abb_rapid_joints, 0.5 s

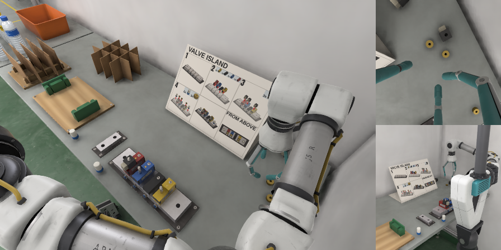R joints 87 72 -68 82 -102 106 -20, 523 -510 134, -1 -12 -99, -88 -46 6, 51, tips 0 -65 200, 13 7 199, -14 7 199. Torso joints 313. Base. Camera 134 -532 696, 51 42 -75, 65 -76 2
MoveAbsJ [86.6,72.2,-67.7,82.4,-101.5,106.5,-20.5], vmax, fine, tool0;
g_MoveTo 51.0;
Set_thumb [0.0,-64.9,199.7];
Set_index [13.3,7.3,199.5];
Set_middle [-13.7,7.5,199.4];
Set_torso [313.0];
Set_base [0.0,0.0,0.0];

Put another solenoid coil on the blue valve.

MoveAbsJ [85.8,67.3,-71.4,65.7,-108.0,98.6,-1.6], vmax, fine, tool0;
g_MoveTo 50.8;
Set_thumb [0.0,-64.7,199.7];
Set_index [13.5,6.9,199.9];
Set_middle [-13.4,6.8,199.8];
Set_torso [310.6];
Set_base [0.0,-0.1,0.0];
